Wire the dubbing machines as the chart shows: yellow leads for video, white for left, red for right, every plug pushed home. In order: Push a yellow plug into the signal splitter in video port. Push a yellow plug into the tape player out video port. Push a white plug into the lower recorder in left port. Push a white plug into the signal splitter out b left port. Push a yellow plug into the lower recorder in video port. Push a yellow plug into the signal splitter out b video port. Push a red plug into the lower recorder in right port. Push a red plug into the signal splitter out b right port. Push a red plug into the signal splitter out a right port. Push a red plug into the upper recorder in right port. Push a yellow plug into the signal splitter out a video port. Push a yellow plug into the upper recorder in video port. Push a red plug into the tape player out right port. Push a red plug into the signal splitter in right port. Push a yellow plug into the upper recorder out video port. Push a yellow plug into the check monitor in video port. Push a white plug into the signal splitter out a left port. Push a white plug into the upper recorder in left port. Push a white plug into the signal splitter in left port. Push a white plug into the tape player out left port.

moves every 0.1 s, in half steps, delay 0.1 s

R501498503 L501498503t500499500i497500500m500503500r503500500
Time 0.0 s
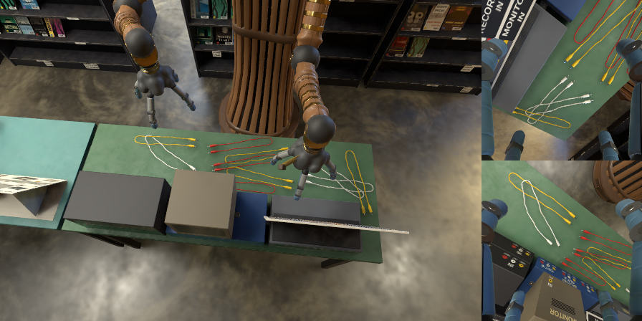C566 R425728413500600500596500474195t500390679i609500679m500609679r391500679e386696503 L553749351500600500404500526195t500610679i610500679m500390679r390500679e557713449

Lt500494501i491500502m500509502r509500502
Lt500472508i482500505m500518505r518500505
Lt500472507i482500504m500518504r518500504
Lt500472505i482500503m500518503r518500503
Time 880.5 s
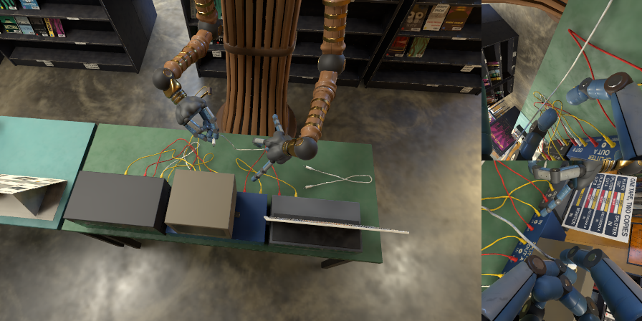C566 R469749384562549439472441424000t500515656i510500679m500476611r490500679e460739523 L518785391451577542581558488025t500522663i643500660m500477663r354500658e588733461

R510548498508510529500 L492504498
R511550501507510530500 L490502497
R511554501507510530500 L488504496
R513558500507510530500 L489504495
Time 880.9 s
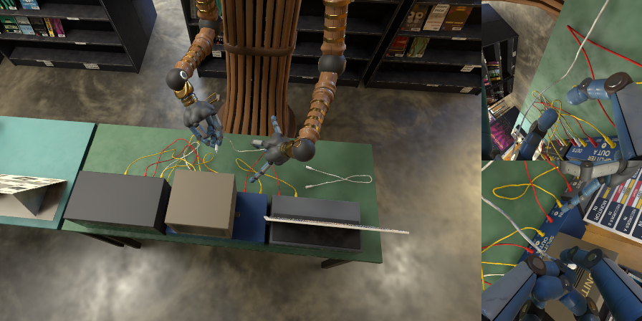C566 R471760384545564438479440423000t500516656i510500679m500476611r490500679e461738527 L516786390451577542581558488025t500522663i643500660m500477663r354500658e588732459

R514558498509510531500 L491504496
R514558498509510531500 L490504497
R513566496508510529500 L490504497
R515576492506510528500 L491504496
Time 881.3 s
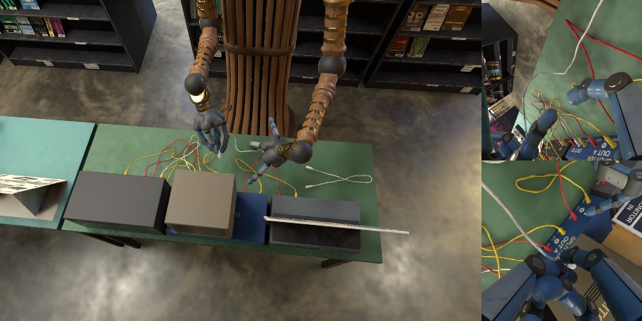C566 R473774383524576440488441420000t500516655i510500679m500476611r490500679e462738528 L514787389451577542581558488025t500522663i643500660m500477663r354500658e588731457

R514584485505510525500 L493504496
R514586476504508522500 L492504498
R511584465505508521500 L491502500
R507576454504506518500 L492502498
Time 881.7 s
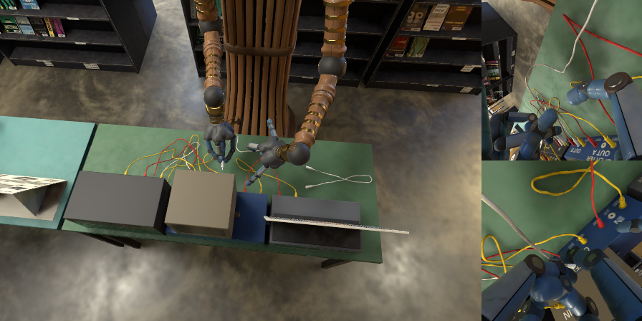C566 R475793379506581442493443418000t500516656i510500679m500476611r490500679e461739524 L512788388451577542581558488025t500522663i643500660m500477663r354500658e588731455

R502560447 L493502496
R495544444501502503500 L494502499
R493526447 L494502499
R493512456 L494500499
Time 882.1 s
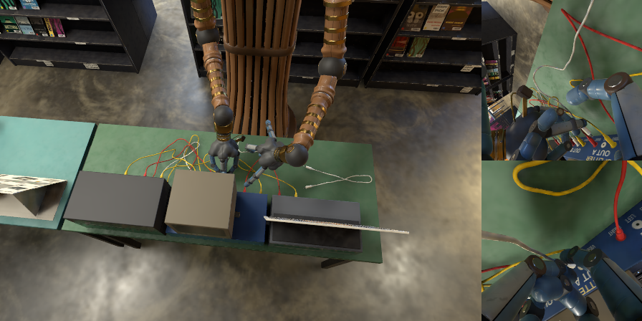C566 R476807367497583444496444417000t500515656i510500679m500476611r490500679e458740509 L511789387451577542581558488025t500522663i643500660m500477663r354500658e587730454

R496502478
R498498495
hold
hold
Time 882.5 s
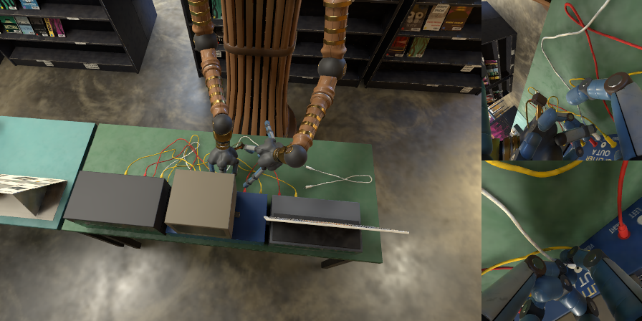C566 R475809361497583444496444417000t500516656i510500679m500476611r490500679e456740503 L510789386451577542581558488025t500522663i643500660m500477663r354500658e587730453

L499500502
R499500502
L497500501
R501500503 L497500501
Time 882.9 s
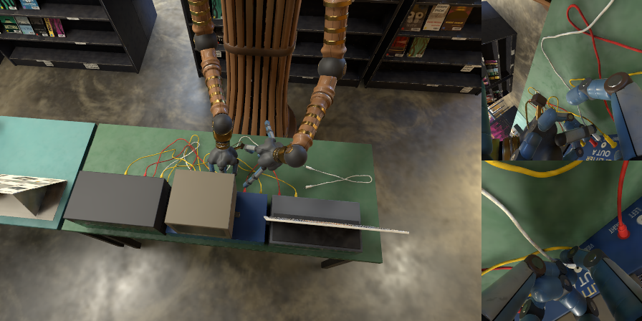C566 R475809361497583444496444417000t500516655i510500679m500476611r490500679e456740503 L510790387451577542581558488025t500522663i643500660m500477663r354500658e587730453

hold
hold
hold
R498498499
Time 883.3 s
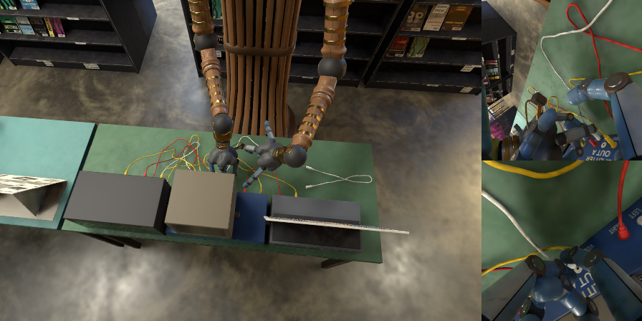C566 R475809361497583444496444417000t500515656i510500679m500476611r490500679e456740503 L510790386451577542581558488025t500522663i643500660m500477663r354500658e587730453

R496496496
R496496494
R498496495
R498498495
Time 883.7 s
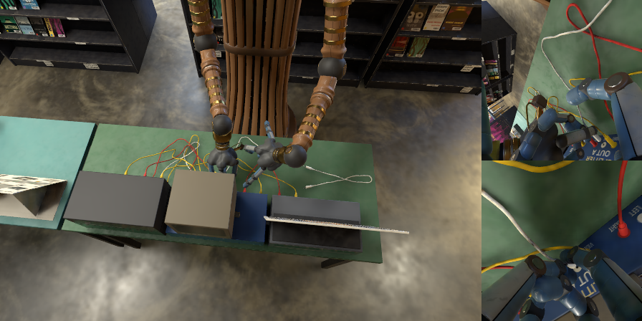C566 R475809360497583444496444417000t500516656i510500679m500476611r490500679e456740502 L510790386451577542581558488025t500522663i643500660m500477663r354500658e587730453

R498498495
R498496495
R498496495
hold
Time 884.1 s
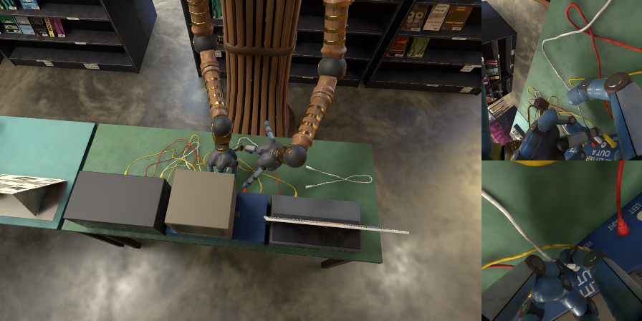C566 R474808358497583444496444417000t500516655i510499679m500476611r490499679e456740500 L510790386451577542581558488025t500522663i643500660m500477663r354500658e587730453

hold
hold
R499498497
R501498494
R500498491
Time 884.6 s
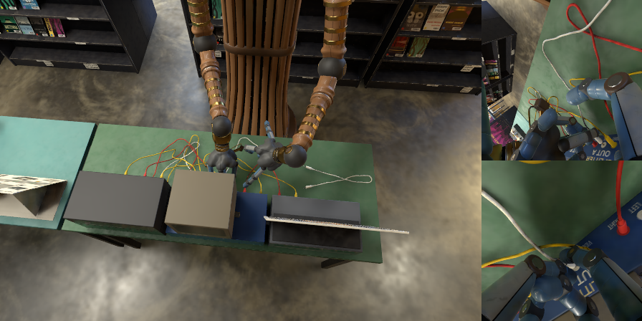C566 R474808358497583444496444417000t500515656i510498679m500476611r490498679e456740499 L510790386451577542581558488025t500522663i643500660m500477663r354500658e587730453

R498496490
R498496490
R498496490
R497496487
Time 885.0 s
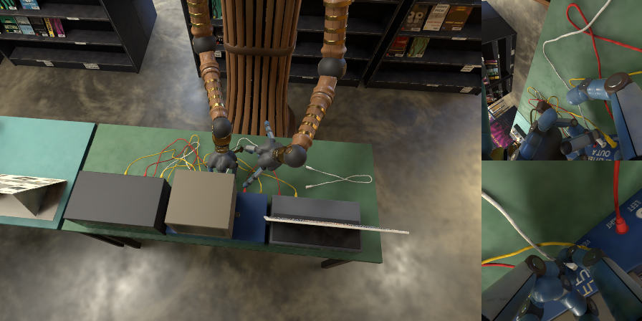C566 R474808357497583444496444417000t500515656i510497679m500476611r490497678e455739498 L510790386451577542581558488025t500522663i643500660m500477663r354500658e587730453

R496496487
R496496485
R496494485
R496494485
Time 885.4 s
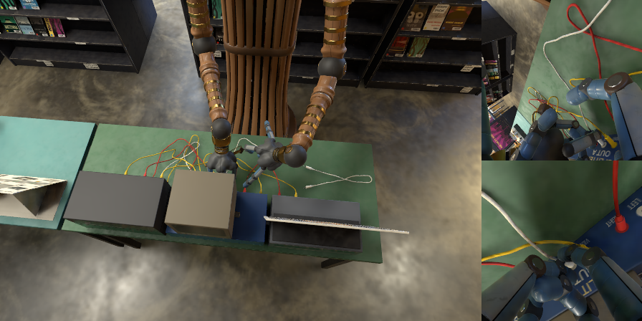C566 R474808355497583445496445417000t500516656i510494679m500476611r490494678e455739496 L510790387451577542581558488025t500522663i643500660m500477663r354500658e587730453

R496496487
hold
R496496489
hold
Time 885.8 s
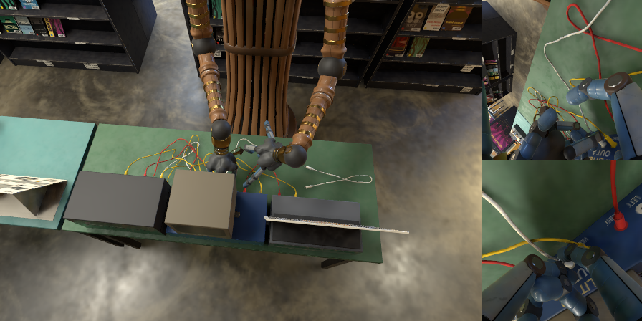C566 R474808354497583445496445417000t500516656i511493679m500476611r491494678e455739495 L510790387451577542581558488025t500522663i643500660m500477663r354500658e587730453

hold
R499498497
R500500504
R502500510
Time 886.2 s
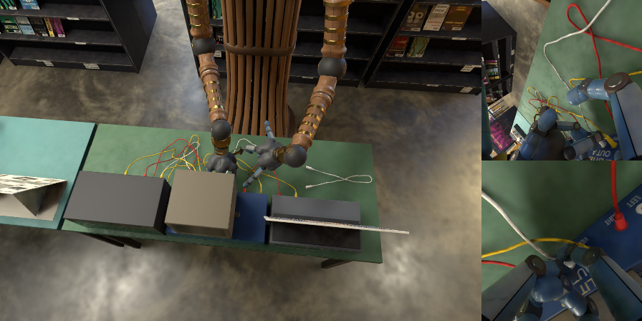C566 R474808354497583445496445417000t500515656i511494679m500476611r491494678e455739495 L510790387451577542581558488025t500522663i643500660m500477663r354500658e587730452

R502502514
R501502516
R503502517
R503502513
